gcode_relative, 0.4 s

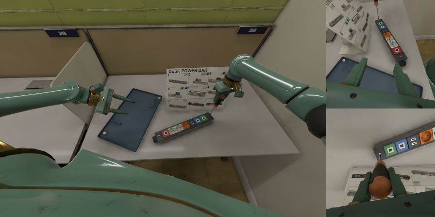R 575 -170 964, 0 0 -100, -51 86 0, 33. L 374 278 999, 34 -75 -57, -94 -19 -30, 55. Base. Head 16 54. Camera 116 20 1425, 56 16 -81, 27 -96 0

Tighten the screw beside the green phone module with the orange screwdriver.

T1 G91 G1 X1.1 Y0.2 Z-4.6 A-0.1 B0.0 C-11.4 S22.8
